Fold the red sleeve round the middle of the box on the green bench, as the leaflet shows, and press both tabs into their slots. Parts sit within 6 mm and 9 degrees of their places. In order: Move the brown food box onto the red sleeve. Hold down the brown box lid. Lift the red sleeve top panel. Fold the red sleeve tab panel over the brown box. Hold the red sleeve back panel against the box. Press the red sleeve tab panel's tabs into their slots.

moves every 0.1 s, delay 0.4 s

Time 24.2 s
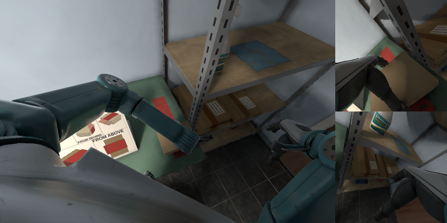C554 R581600292500600500543500591096t515488623i521606624m504606625e559609231 L512650323503600502533501406096t516523617i521386620m504388622e457576323 E525554

hold
hold
Lt500498501i499508503m500502500
Lt501500500i500500501m500500501
Lt497501499i500499499m500499499
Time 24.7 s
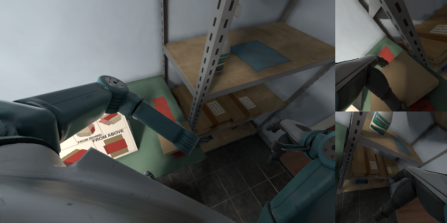C554 R581600292500600500543500591096t515488623i521606624m504606625e559609231 L512652323503600503533501406096t516523617i522386619m504388622e457577323 E525554

Lt499502499i500500499m500499499
Lt499502498i500500499m500498498
Lt500502498i500498498m500497498
Lt497508494i500491493m500490492
Lt498507494m500491493
Lt500504497i499495496
Lt501499500
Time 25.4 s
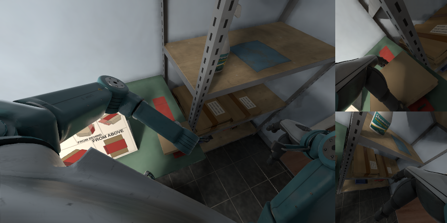C554 R581600292500600500543500591096t515488623i521606624m504606625e559609231 L512652323503600502533501406096t516526615i522383618m504385620e457577323 E525554

L500497500t501498502
L500491500
L500481501e499489506
L500468502e498483510
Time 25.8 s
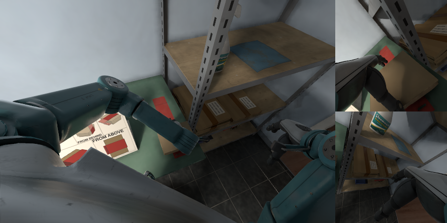C554 R581600292500600500543500591096t515488623i521606624m504606625e559609231 L512652323503600502533501406096t514533610i522375612m504376613e457577322 E525554

L500470502
L500484501
hold
hold
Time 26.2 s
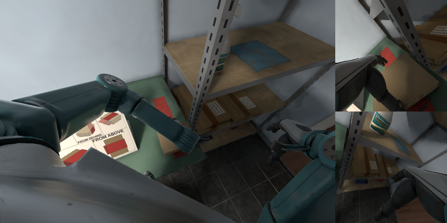C554 R581600292500600500543500591096t515488623i521606624m504606625e559610231 L512648323503600503533502406096t515531612i521376612m504375613e456575324 E525554

hold
R500500501
R502498504502501498500e504500497
R505495510506503495500e511501494
